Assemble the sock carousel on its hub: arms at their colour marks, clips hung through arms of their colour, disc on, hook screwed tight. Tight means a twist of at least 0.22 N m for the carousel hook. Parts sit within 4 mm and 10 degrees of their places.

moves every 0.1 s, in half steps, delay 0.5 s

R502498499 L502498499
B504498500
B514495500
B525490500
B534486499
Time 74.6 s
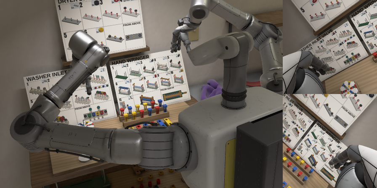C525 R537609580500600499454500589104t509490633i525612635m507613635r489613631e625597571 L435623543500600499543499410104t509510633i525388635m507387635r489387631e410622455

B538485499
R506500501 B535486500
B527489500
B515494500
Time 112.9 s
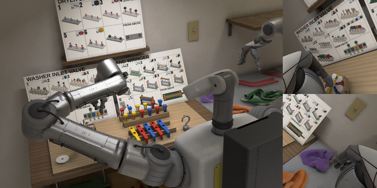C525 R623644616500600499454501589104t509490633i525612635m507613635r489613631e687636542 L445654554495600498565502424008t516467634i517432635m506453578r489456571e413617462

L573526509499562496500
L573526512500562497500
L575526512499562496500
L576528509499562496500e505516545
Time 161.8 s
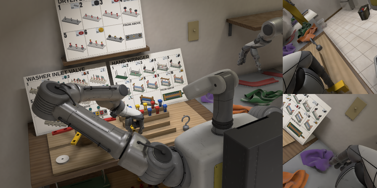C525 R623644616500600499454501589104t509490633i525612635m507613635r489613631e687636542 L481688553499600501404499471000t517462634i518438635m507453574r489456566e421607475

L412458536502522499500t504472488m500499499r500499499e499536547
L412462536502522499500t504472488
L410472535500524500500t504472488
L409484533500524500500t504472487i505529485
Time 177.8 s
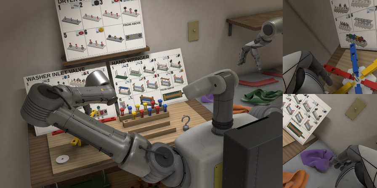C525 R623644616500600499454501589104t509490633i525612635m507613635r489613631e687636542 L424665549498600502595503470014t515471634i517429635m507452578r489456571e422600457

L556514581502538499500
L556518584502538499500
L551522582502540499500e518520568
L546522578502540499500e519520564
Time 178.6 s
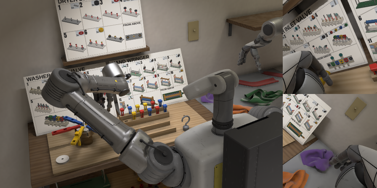C525 R623644616500600499454501589104t509490633i525612635m507613635r489613631e687636542 L447669585499600500564500423014t515471634i517429635m507453580r489456571e430600484

L514510517
hold
hold
hold
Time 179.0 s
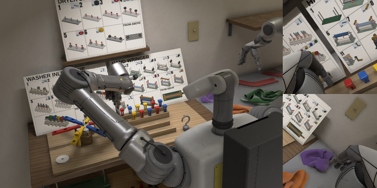C525 R623644616500600499454501589104t509490633i525612635m507613635r489613631e687636542 L458675602500600499540499408014t515471634i517429635m507453580r489456571e434605498

hold
L500500497500502500500
L500506497
L499518498
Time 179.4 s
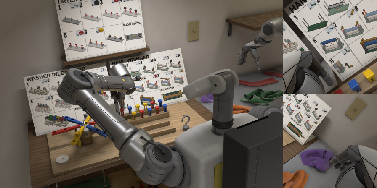C525 R623644616500600499454501589104t509490633i525612635m507613635r489613631e687636542 L462678607500600499531499405014t515471634i517429635m507453580r489456571e436608502

L499526498
L500526497e501510512
L502518496
L502510496
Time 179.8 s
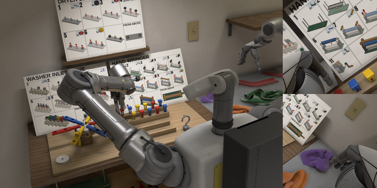C525 R623644616500600499454501589104t509490633i525612635m507613635r489613631e687636542 L462678607500600499531499405014t515471634i517429635m507453580r489456571e435608502

hold
L499500498
Li500501500
L500498497500498500500t501497500i500504500
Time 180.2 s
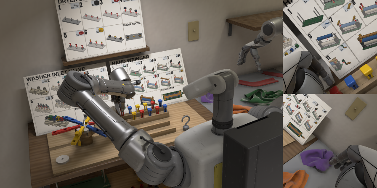C525 R623644616500600499454501589104t509490633i525612635m507613635r489613631e687636542 L462683608500600499531499405014t515471634i517429635m507453580r489456571e435610503

Li500504500
Lt500497501i500505500
Lt500497501i500505500
Lt500497500i500505500
Lt501495500
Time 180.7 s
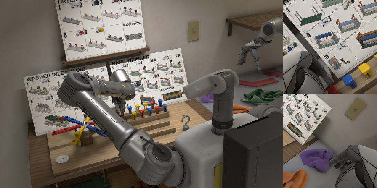C525 R623644616500600499454501589104t509490633i525612635m507613635r489613631e688636542 L462684608500600499531499405014t515471634i517429635m507453580r489456571e435611504

Lt501493498i501507498
Lt502481494i503518493m500500497r500500497
Lt503471488i505528487
L499496498t503470487i506529485m500500496r500500497
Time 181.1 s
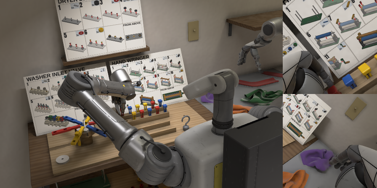C525 R623644616500600499454501589104t509490633i525612635m507613635r489613631e688636542 L462684607500600499531499405008t516467635i517434636m507453580r489456571e435611504

L500476497t503469487i505530485m500500497r500500497
L503450498t503470488m500500497r500500497
L498422494t503470488i505530486m500500497r500500497
L489408489t503470488m500500497r500499497e510462474
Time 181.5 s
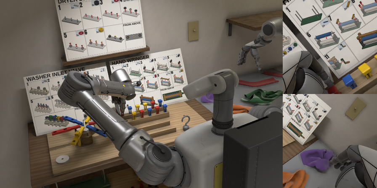C525 R623644616500600499454501589104t509490633i525612635m507613635r489613631e688636542 L462684608500600499531499405005t516465634i517436635m507452578r489456569e435611504

L464422464502500499500t503469487m500500497r500499497e491466453
L444444442503500500500t504469487m500500497r500499497e470480432
L430462430503500500500t504469487m500500497r500499498e461492424
L429472429t504470487m500500497e461498424
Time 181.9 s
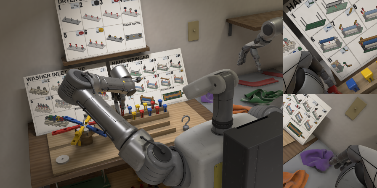C525 R623644616500600499454501589104t509490633i525612635m507613635r489613631e688636542 L462677608500600499531499405004t516464634i518437635m507452574r489456565e436609503

L427478430502500499500t504470487m500499498r500499499e461504424
L424480430t504470487e464508422
L422484429t503470488e467514422
L423488431502500499500t503470488e471516424
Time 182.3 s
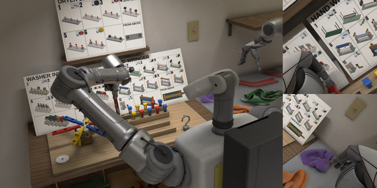C525 R623644616499600499454501589104t509490633i525612635m507613635r489613631e687636542 L454662599500600501531501405004t516464634i518437635m507452570r489455561e433602492

L422494429t504470488e473520424
L422496427t504470487e475524423
L421496425500500500500t504470487i505530485e481524424
L423498425503500500500t504470487e485524426
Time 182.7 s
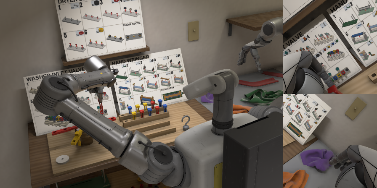C525 R623644616499600499454501589104t509490633i525612635m507613635r489613631e688636542 L438658585500600503531502405004t516464634i518437636m507451568r489454560e424602474

L427502430t504470487
L429506436502500499500t504470487
L446510451t504470488
L464510467t504470488
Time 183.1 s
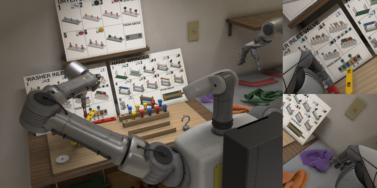C525 R623644616499600499454501589104t509490633i525612635m507613635r489613631e687636542 L421657570501600504531503405004t516464634i518437636m507451568r489454560e418607457

L484506482t504470487
L495500494t504470487
L500498497t504470487
Lt504470488
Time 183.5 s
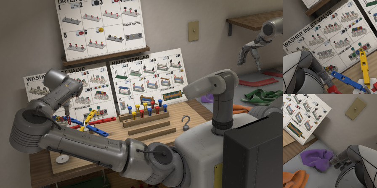C525 R623644616499600499454501589104t509490633i525612635m507613635r489613631e687636542 L405658556502600506531505405004t516464634i517437635m507451568r489454560e415613441

Lt504470488
L498500501496500498500t504470487
L497500505492498496500t504470487
L498504504t504470487
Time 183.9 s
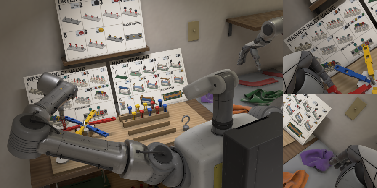C525 R623644616500600499454501589104t509490633i525612635m507613635r489613631e687636542 L402659553501600506531505405004t516464634i517437635m507451568r489454560e414615437

L500506500t504470488
L500508497t504470488
L500508497t504470488
L500510500t504470487
L500510500t504470487
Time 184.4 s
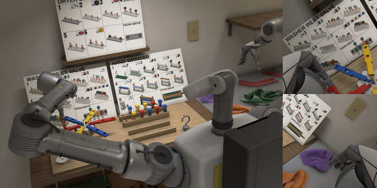C525 R623644616500600499454501589104t509490633i525612635m507613635r489613631e687636542 L401659554503600503532502405004t516464634i517437635m507451568r489454560e414614439

Lt504470487
Lt504470488
Lt504470488
Lt504470488
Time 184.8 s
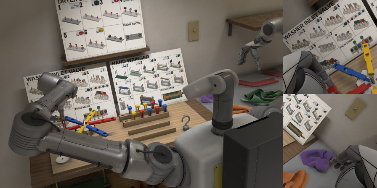C525 R623644616500600499454501589104t509490633i525612635m507613635r489613631e687636542 L401661554503600502532501405004t516464634i517437635m507451568r489454560e414614440

L500504497t504470488
L502526496t504470487
L502548496t504470487e497506502
L502548496t504470487
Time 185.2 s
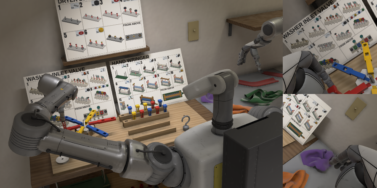C525 R623644616500600499454501589104t509490633i525612635m507613635r489613631e687636542 L401663554503600502532501405004t516464634i517437635m507451568r489454560e414615440

L502536499t504470488
L500522500t504470488
L499512498t503477492i504523490
L499504498t501492498i501508498
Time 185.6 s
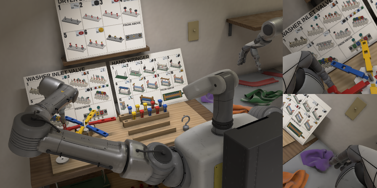C525 R623644616500600499454501589104t509490633i525612635m507613635r489613631e687636542 L402667554503600502532501405004t516464634i517437635m507451568r489454560e413615440

Lt500500499i499500500
Lt500500499i499499500
Lt500500499
Lt500501500i500500499
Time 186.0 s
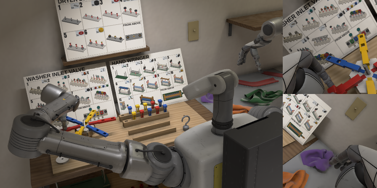C525 R623644616500600499454501589104t509490633i525612635m507613635r489613631e687636542 L402674554503600502532501405004t516464634i518437635m507451568r489454560e413617440

Lt500502500i500498499
Lt499505500i499493499m500501503r500501503
Lm500502505r500502506
Lt500502500i500496500m500501508r500503507
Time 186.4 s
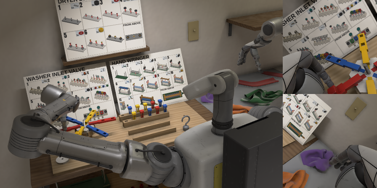C525 R623644616500600499454501589104t509490633i525612635m507613635r489613631e687636542 L402674555503600502532501405008t516466634i517434636m507451568r489454560e413617440

L503496498i500500501m500500505r500501506
L511478504m499499504r500500505
L526460513r500500503
L552456528t500499501m500500502
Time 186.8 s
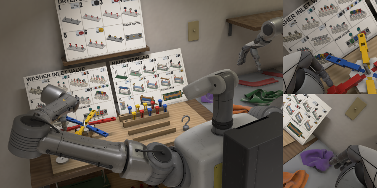C525 R623644616500600499454501589104t509490633i525612635m507613635r489613631e687636542 L402674554503600502532501405013t515470634i517430635m507452570r489455562e413617440

L575464540498500501500m500500502e511470547
L588476548m500500502e514466560
L594490551m500500502e515470564
L594498551498500501500
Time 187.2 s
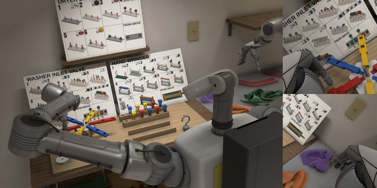C525 R623644616500600499454501589104t509490633i525612635m507613635r489613631e687636542 L403671555503600502532501405015t515471634i517428636m507453577r489456570e413617440

L591502551m500500501
L589506552
L591512551e525482577
L594516548501502502500e530482581
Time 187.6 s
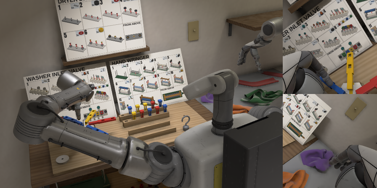C525 R623644616500600499454501589104t509490633i525612635m507613635r489613631e687636542 L419665564502600501532500405014t515470635i517428636m507453579r489457571e415611449

L595516547e534486582
L594518545500500500500e537490583
L592520542500500500500e540496583
L589524542e541500582
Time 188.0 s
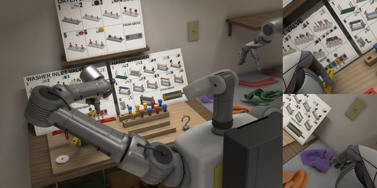C525 R623644616500600499454501589104t509490633i525612635m507613635r489613631e687636542 L439666576502600500532500405013t515470635i517428636m507453580r489457571e419606464

L583528541501500502500e545504579
L563526535e536508566
L540522522
L517510509
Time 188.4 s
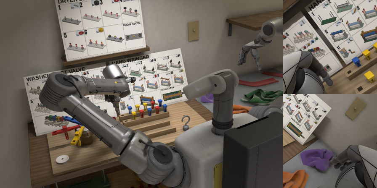C525 R623644616500600499454501589104t509490633i525612635m507613635r489613631e687636542 L460670586500600500532499405013t515470635i517428636m507453580r489457571e427602481

hold
hold
hold
L500514500
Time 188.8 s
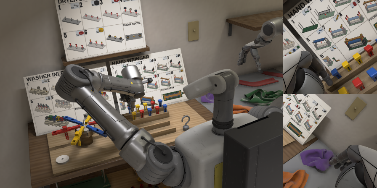C525 R623644616500600499454501589104t509490633i525612635m507613635r489613631e687636542 L476676595499600499532500405013t515470635i517428636m507453580r489457571e436603497

L500528500
L497530500
L499522498
L499514498
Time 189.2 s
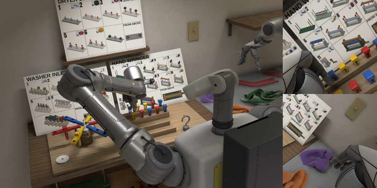C525 R623644616500600499454501589104t509490633i525612635m507613635r489613631e687636542 L477677596500600500532500405013t515470635i517428636m507453580r489457571e437603500

L498508497500500500500
hold
hold
Lt501497500i500503500
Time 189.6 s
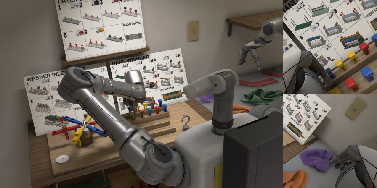C525 R623644616500600499454501589104t509490633i525612635m507613635r489613631e688636542 L477682596500600500532500405013t515470635i517428636m507453580r489457571e436606501

Lt501494500i500506500
Lt501494500i500506500
Lt501494500i501507500
Lt500498499i500503499
Lt501487496i502513495m500500499r500500499
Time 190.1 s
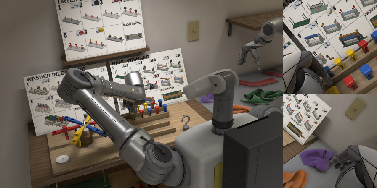C525 R623644616500600499454501589104t509490633i525612635m507613635r489613631e688636542 L477684596500600500532500405013t515470635i517428636m507453580r489457571e436608502

Lt503476491i504524490m500500496r500500497
Lt504468486i506530486
L500494497t504469487m500500497r500500497
L500474497t504469487m500500497r500500497
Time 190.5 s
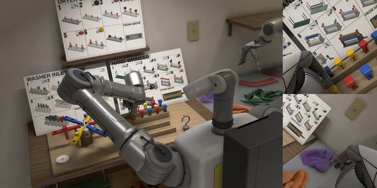C525 R623644616500600499454501589104t509490633i525612635m507613635r489613631e687636542 L477684596500600500532500405006t516465635i517434636m507453580r489457571e436607502

L499448498t503470487m500500497r500500497e514472489
L496424495t503469487m500500497r500499497e517460479
L490408487500496500500t503470487m500500497r500499497e513458472
L472414468500486500500t503470487m500500497r500499497e502462458
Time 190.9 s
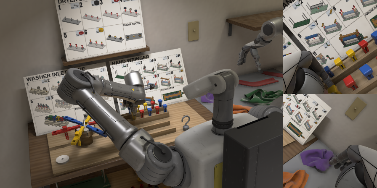C525 R623644616500600499454501589104t509490633i525612635m507613635r489613631e687636542 L477684596500600500532500405003t516464634i517436635m507453577r489457568e436608502

L455432449500478500500t503470487m500500497e492468445
L441452432502472499500t503470487m500500497r500499498e482476435
L437464423502468499500t503470487m500499497e478482430
L434472419500466500500t503470487r500498499e478486430
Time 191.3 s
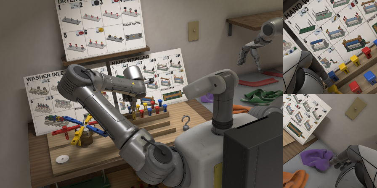C525 R623644616500600499454501589104t509490633i525612635m507613635r489613631e687636542 L477675596500600500532500405003t516463634i517436635m507452573r489456565e437602499

L434474419500466503500t503470487e480490432
L434480419500466503500t503470487e480496432
L431486419500466500500t503470487e481502434
L431492419500466500500t503470487e479506435
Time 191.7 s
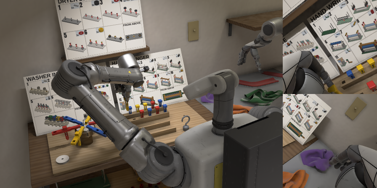C525 R623644616500600499454501589104t509490633i525612635m507613635r489613631e687636542 L468660587500600501545501411003t516463634i517436635m507452570r489455561e435595486

L432496416500466503500t503470487e479510438
L430500418500466503500t503470487e480514439
L430502420500466500500t503470487e483518440
L428502422500464500500t503470487
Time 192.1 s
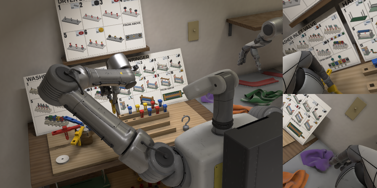C525 R623644616499600499454501589104t509490633i525612635m507613635r489613631e687636542 L454654570500600503566502425004t516463634i517436635m507451568r489453560e430593470

L427506423500464503500t503470487
L427514423500466503500t503470487
L431522425500468503500t503470487
L447528440498474501500t503470487
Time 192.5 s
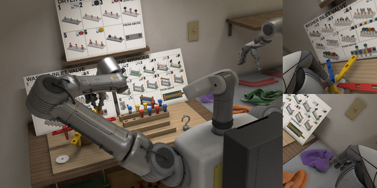C525 R623644616499600499454501589104t509490633i525612635m507613635r489613631e687636542 L440653553499600504582503443004t516463634i517436635m507451568r489453560e425595455

L465526459498482501500t503470487
L484516480t503470487
L495506491498496501500t503470487
Lt503470487
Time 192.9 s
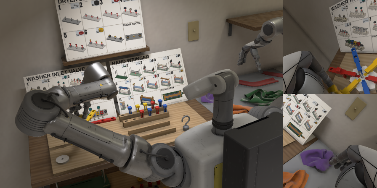C525 R623644616499600499454501589104t509490633i525612635m507613635r489613631e687636542 L424654537498600505594504466004t516463634i517436635m507451568r489453560e421602441

Lt503470487
Lt503470487
L502498496t503470487e504492502
L506500495501500502500t503470487
